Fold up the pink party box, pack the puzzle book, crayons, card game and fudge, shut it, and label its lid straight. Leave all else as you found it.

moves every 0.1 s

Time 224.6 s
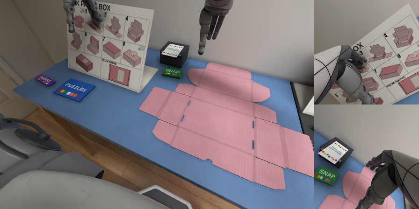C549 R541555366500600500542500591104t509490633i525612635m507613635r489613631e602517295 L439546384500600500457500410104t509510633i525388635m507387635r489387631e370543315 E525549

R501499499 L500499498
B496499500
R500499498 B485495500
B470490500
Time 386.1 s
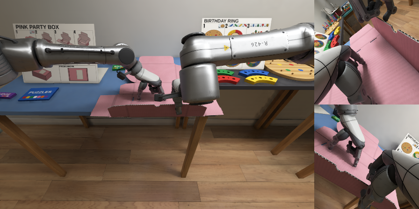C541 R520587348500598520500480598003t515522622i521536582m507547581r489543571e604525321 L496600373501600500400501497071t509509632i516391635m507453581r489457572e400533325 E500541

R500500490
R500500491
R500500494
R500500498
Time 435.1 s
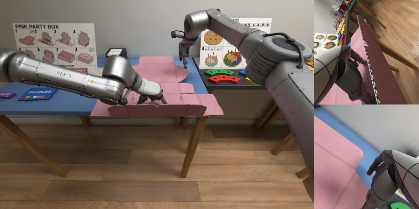C541 R537583433500600495500505600076t506470624i517579624m507547580r489543571e577539333 L496601362496595531401501484074t509510633i515387634m506453580r489456572e392530319 E500541

L500506500i502502501
hold
Li502503501
Li503503501
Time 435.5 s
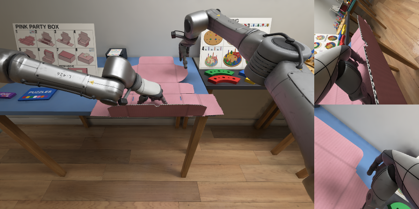C541 R537583433500600495500505600076t506470624i517579624m507547580r489543571e577539334 L496601363497595531401502484075t509511633i515387634m506453580r489456572e392530319 E500541

Lt500499500
hold
Lt500498501
Li503504502
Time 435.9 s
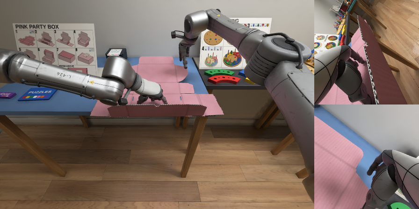C541 R537583433500600495500505600076t506470624i517579624m507547580r489543571e576539334 L496601363497595531401502484075t509511633i516387634m506453580r489456572e391530319 E500541

hold
Lt500498501
R500504499 L500506499
R500510500 Li504504501
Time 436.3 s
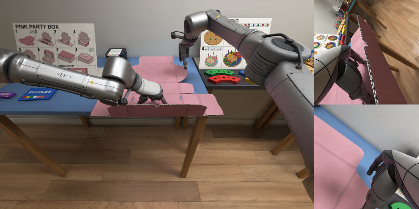C541 R536584433500600495500505600076t506470624i517579624m507547580r489543571e577539334 L496601363497595531401502483074t509511633i516387634m506453580r489456572e391530319 E500541

R500513501 Lt500497501
R500512502
R500512501 Li504505502
R500512500 Li504507503
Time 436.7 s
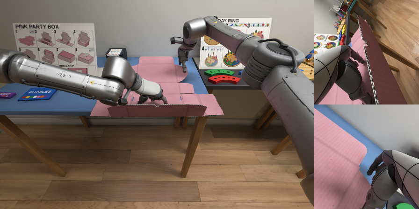C541 R536590434500600495500505600076t506470624i517579624m507547580r489543571e576542334 L496601363497595532401502483075t509511633i516387633m506453580r489456572e391530319 E500541

R500510497 Li504509503
R501509492 Li504511503
R502507488 Li504512503
R501505486 Li504513504
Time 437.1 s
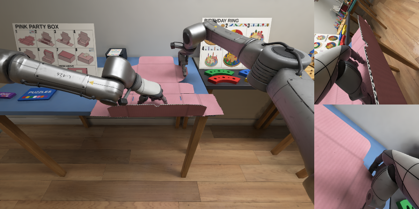C541 R536594431500600495500505600076t506470624i517579624m507547580r489543571e580544333 L496600363497595532401502483075t509511633i516388634m506453580r489456572e391531319 E500541

R500500489 Lt500496501i504514504
R500497493 Li504514504
R500493496
R500491497 Lt501495502
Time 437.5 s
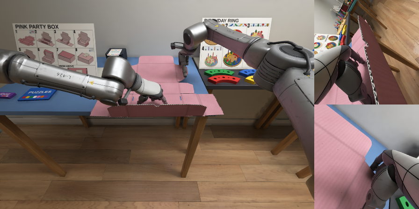C541 R536593428500600495500505600076t506470624i517579624m507547580r489543571e584543332 L497600363497595532401503483074t509511633i516388634m506453580r489456572e391531319 E500541

R500487496
R501484494
R501479491
R500475489 Li505514503
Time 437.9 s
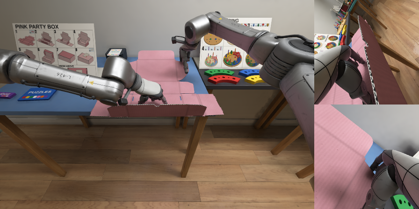C541 R537585425500600495500505600076t506470624i517579624m507547580r489543571e586539331 L497600363497595532401503483074t509510633i516388634m506453580r489456572e391531319 E500541

R500471486 Lt501495502
R500470484
R500470482
R500471480
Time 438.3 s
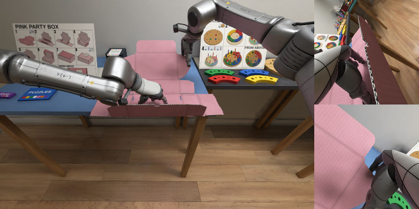C541 R537573418500600495500505600076t506470624i517579624m507547580r489543571e591532328 L497600363497595532401503483073t509510633i516388634m506453580r489456572e391531319 E500541

R500472475
R500473469
R500475466 Li504514504
R499477466
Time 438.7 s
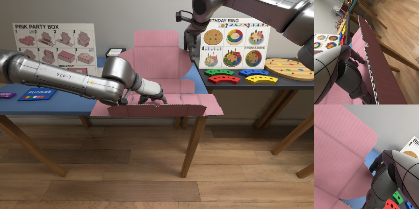C541 R537562405500600496500504600077t506470624i517580624m507547580r489543571e598525323 L496600363497595532401503483073t509510633i516388634m506453580r489456572e391531319 E500541

R499480466
R499484465
R500488464
R500491464
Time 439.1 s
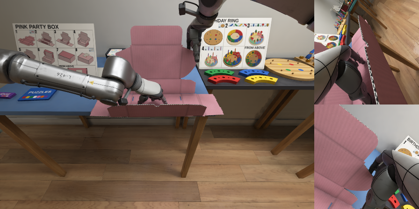C541 R537556390500600496500504600077t506470624i517580624m507547580r489543571e606520318 L496600363497595532401503483073t509510633i516389634m506453580r489456572e391531319 E500541

R500493465 Lt500496501
R501495467
R501498469
R500500470
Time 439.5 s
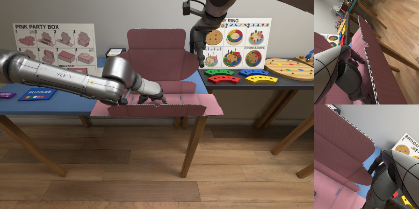C541 R537554376499600496500504600077t506470624i517580624m507547580r489543571e612517312 L496600363497595532401502483073t509510633i516389634m506453580r489456572e391531319 E500541

R499502473
R498502476
R499502480
R499503485
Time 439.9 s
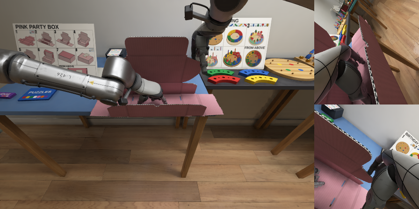C541 R536555367499600495500505600077t506470624i517580624m507547580r489543571e615516309 L496600363497595532401503483073t509510633i516389635m506453580r489456572e391531319 E500541

R499502491
hold
R500500499
R500500499
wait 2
